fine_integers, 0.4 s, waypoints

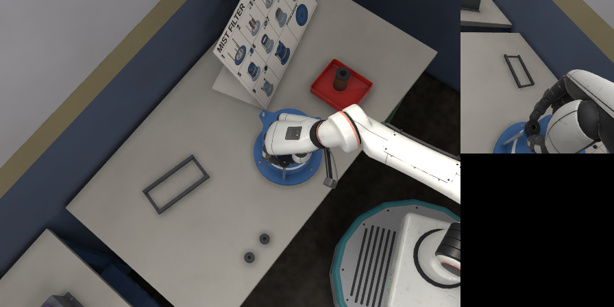R 562 -86 1054, 0 0 -100, 100 3 0, 9, tips 14 45 176, 28 88 178, 9 63 99, -14 59 87, -30 57 79. Camera 474 298 2308, 18 -27 -95, -95 -29 -9
56246,-8632,105444,21814,22587,65,891,1386,4524,17615,2778,8808,17803,883,6282,9868,-1383,5928,8747,-3024,5693,7895

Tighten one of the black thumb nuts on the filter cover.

56224,-8607,105483,21824,22579,60,1221,2223,4130,17542,2223,9191,17738,883,6275,9784,-1389,5928,8692,-2990,5692,7901
